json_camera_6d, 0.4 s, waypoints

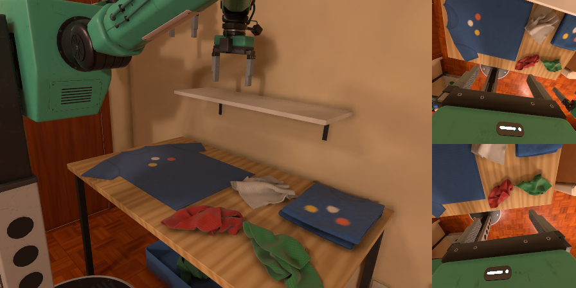R 45 -190 850, -5 95 32, 76 24 -61, 110. L -126 -415 1088, -5 95 32, 76 24 -61, 110. Base. Camera 584, 4 -95 -32
{"right": {"position": [0.045, -0.190, 0.850], "rotation": [0.651, -0.211, 0.729, 0.757, 0.244, -0.606], "gripper": 0.110}, "left": {"position": [-0.126, -0.415, 1.088], "rotation": [0.651, -0.213, 0.728, 0.757, 0.243, -0.606], "gripper": 0.110}, "base": [0.000, 0.000, 0.000]}

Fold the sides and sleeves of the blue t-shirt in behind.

{"right": {"position": [0.037, -0.196, 0.855], "rotation": [0.651, -0.212, 0.729, 0.758, 0.236, -0.608], "gripper": 0.110}, "left": {"position": [-0.134, -0.419, 1.094], "rotation": [0.651, -0.213, 0.729, 0.758, 0.235, -0.608], "gripper": 0.110}, "base": [0.003, 0.095, -0.038]}
